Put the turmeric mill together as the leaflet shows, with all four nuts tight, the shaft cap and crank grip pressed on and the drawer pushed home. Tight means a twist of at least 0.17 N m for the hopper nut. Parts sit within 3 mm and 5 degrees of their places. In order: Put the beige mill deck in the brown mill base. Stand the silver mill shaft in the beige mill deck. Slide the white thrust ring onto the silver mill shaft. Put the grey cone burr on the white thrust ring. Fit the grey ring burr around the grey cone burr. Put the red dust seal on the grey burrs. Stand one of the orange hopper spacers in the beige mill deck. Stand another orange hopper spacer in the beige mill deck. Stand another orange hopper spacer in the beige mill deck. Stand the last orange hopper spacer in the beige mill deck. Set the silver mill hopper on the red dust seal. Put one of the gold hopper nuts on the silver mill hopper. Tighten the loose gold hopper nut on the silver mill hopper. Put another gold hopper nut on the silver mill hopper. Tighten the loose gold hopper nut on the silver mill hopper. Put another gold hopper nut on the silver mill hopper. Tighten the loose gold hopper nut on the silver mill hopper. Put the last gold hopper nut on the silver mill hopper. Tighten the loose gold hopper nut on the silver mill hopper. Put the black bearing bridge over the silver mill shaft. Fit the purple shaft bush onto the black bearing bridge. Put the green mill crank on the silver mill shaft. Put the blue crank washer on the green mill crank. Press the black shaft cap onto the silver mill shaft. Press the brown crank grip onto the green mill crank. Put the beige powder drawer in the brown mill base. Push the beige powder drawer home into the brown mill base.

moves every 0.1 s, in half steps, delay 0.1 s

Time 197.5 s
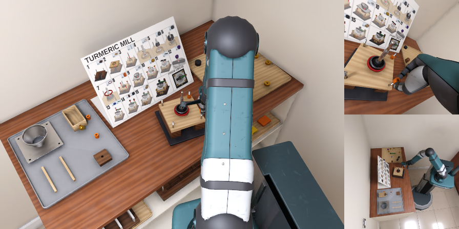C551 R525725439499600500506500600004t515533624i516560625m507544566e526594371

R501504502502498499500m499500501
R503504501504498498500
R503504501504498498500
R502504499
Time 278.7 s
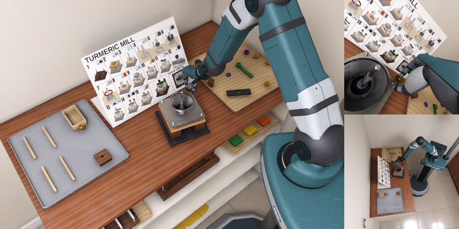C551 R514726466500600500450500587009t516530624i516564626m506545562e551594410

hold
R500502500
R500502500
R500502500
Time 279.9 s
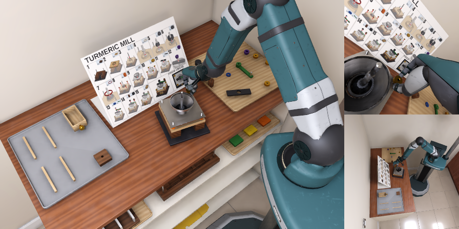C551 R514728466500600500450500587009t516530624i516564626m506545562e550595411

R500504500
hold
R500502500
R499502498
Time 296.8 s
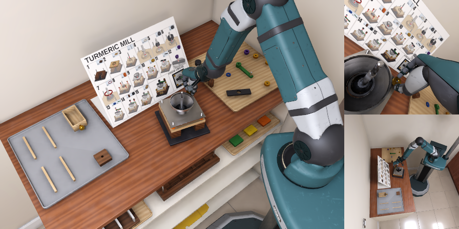C551 R514729466500600500450500587008t514531624i517563626m506544569e550596411

Rt503495500i498504500
Rt501495500i499504500
Rt495497500i505503500
Rt488501500i511499500
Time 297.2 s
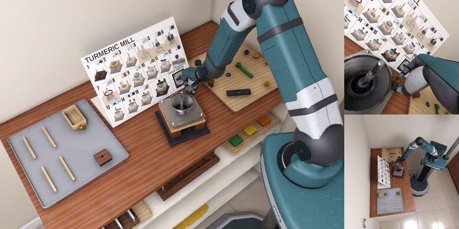C551 R514729466500600500450500587014t516526624i515567626m506544569e550596412

R500500500t484505500i514495500
Rt488508499i512492499
Rt495509500i505492499
Rt503510499i498491498
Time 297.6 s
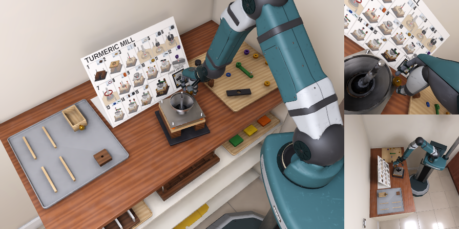C551 R514729466500600500450500587007t500531624i530562626m506544569e550596412

Rt507510499i494490498
Rt509506499i495493498
hold
Ri496494498
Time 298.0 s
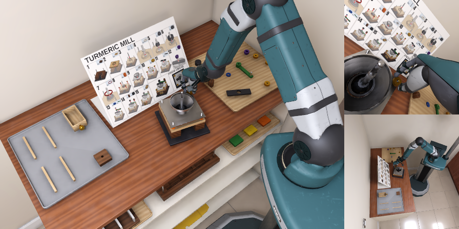C551 R514729466500600500450500587001t503535624i528558626m506544569e550596412

Ri496494498
Rt508505499i495494497
hold
Rt509505499i496494498
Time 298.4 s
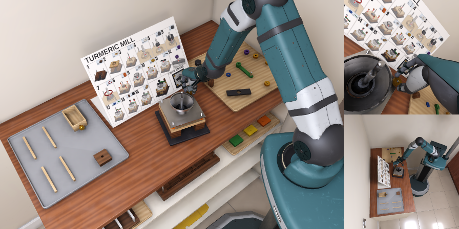C551 R514729466500600500450500587004t504533624i525560626m506544569e550596411

Ri496494498
Rt508506499
Rt502499500i499501500
Rt500496500i501503500
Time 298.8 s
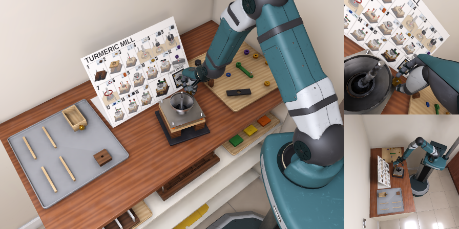C551 R514729466500600500450500587007t507531624i523562626m506544569e550596412

Rt499496500i502504500
Rt498498500i503502500
Rt496501500i505499500
Rt494503500i506496500
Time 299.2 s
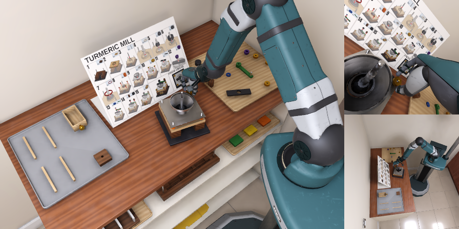C551 R514729466500600500450500587011t505528624i526565626m506544569e550596412

Rt494505500i506495500
Rt497505500i502495499
Rt503507499i498493498
Rt507509499i494491498
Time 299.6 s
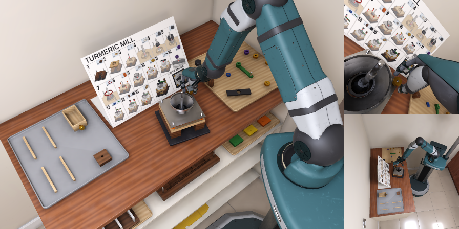C551 R514729466500600500450500587003t500534624i530559625m506544569e550596412

Rt508509499i494491498
Rt507505500i495494499
hold
Ri497494498
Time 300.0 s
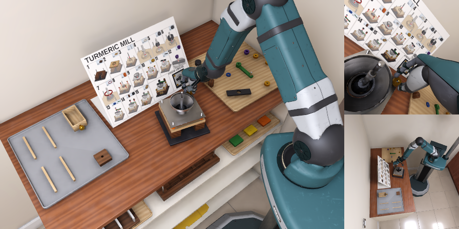C551 R514729466500600500450500587001t503535624i527558626m506544569e550596411

Rt507505499
hold
hold
Ri497494497
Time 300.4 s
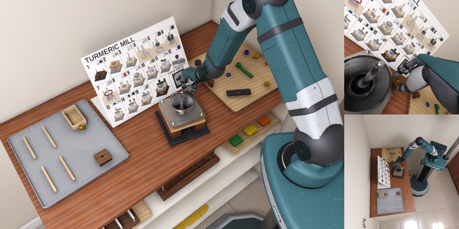C551 R514729466500600500450500587002t504535624i527559626m506544569e550596411

hold
hold
Rt503505499i499495498
Rt499499500i502500500
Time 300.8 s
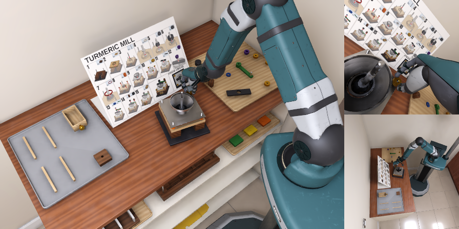C551 R514729466500600500450500587002t504534624i527559625m506544569e550596412

Rt496496500i503503500
Rt499495500i501504500
Rt504494500i496506500
Rt510494500i491506500
Rt512495500i488505500
